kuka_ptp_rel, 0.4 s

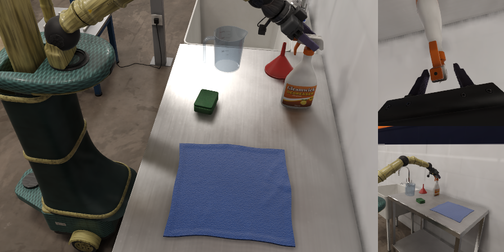R joints -4 51 -11 53 21 25 -15, 874 1 252, 79 2 -61, -3 100 0, 60. Torso joints 704. Camera 650 -1036 823, -11 72 -68, 99 15 0

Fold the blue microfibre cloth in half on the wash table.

PTP_REL {A1 -0.11, A2 -3.96, A3 0.09, A4 3.64, A5 -0.31, A6 0.31, A7 -0.34}
